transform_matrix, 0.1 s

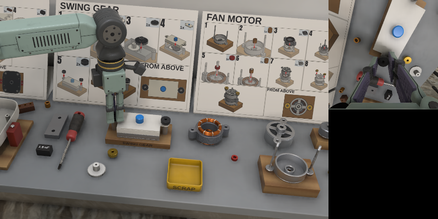R 685 -331 79, 0 0 -100, -97 -23 0, 24. Camera -65 -363 686, 78 -11 -62, -10 -99 5
matrix: 0.226 -0.974 0.003 0.685 -0.974 -0.226 0.001 -0.331 0.000 -0.003 -1.000 0.079; gripper: 0.024

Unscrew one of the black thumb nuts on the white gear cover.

matrix: 0.692 -0.722 0.002 0.684 -0.722 -0.692 0.002 -0.331 0.000 -0.002 -1.000 0.079; gripper: 0.015
